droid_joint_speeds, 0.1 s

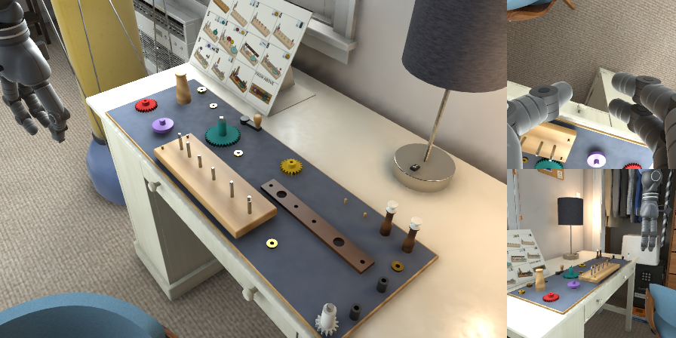R joints 118 49 -135 80 -70 21 -74, 841 -569 222, 0 0 -100, -98 -20 0, 39, tips 0 -32 176, 15 30 178, -15 30 178. Torso joints 705. Base. Camera 1605 -739 701, -55 51 -66, 69 73 -1

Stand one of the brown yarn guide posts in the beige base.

[0.00, 0.00, 0.00, 0.00, 0.00, 0.00, 0.00, 0.74, 0.000, 0.000, 0.000, 0.000, 0.000, 0.000, 0.000, 0.000, 0.000, 0.000, -0.012, -0.106, 0.09]
